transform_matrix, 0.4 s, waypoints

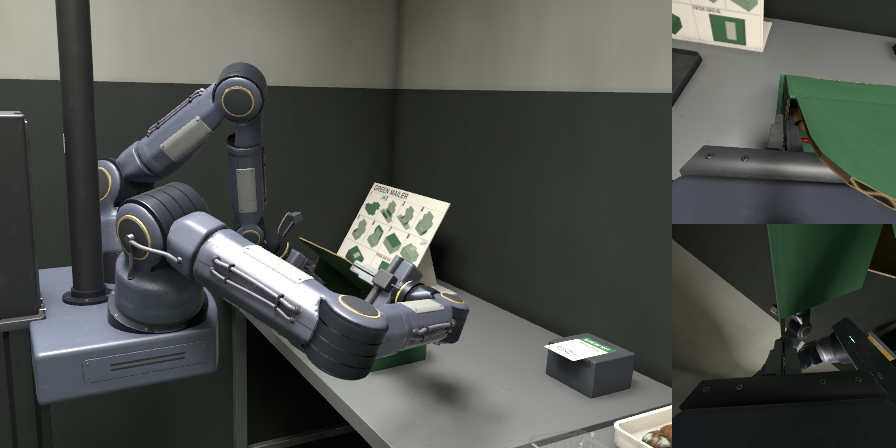R 458 -119 217, -22 96 17, -64 -1 -77, 2. L 487 119 118, 77 2 -64, 3 -100 1, 2. Base. Camera -154 -1162 559, 46 86 -20, 88 -47 2
right matrix: 0.736 -0.640 -0.222 0.458 0.279 -0.012 0.960 -0.119 -0.617 -0.768 0.169 0.217; gripper: 0.002
left matrix: 0.643 0.030 0.765 0.487 0.028 -0.999 0.016 0.119 0.765 0.011 -0.643 0.118; gripper: 0.002
base: 0.000 0.000 0.000

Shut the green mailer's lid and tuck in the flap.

right matrix: 0.736 -0.639 -0.222 0.458 0.279 -0.012 0.960 -0.119 -0.617 -0.769 0.169 0.218; gripper: 0.000
left matrix: 0.640 0.031 0.768 0.486 0.033 -0.999 0.012 0.118 0.768 0.018 -0.641 0.118; gripper: 0.018
